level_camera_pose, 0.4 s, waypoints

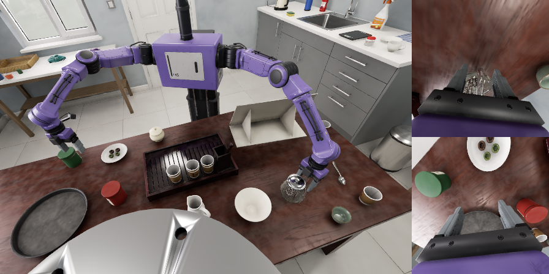R -676 629 601, 0 100 0, 99 0 -13, 78. L 382 786 464, -15 98 -9, 51 0 -86, 56. Base. Camera 834, -5 70 71, 100 8 0
R331657400500600500599500487078 L595697366485598491551500414056 B500500500

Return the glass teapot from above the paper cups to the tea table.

L595676367485598491551500414056
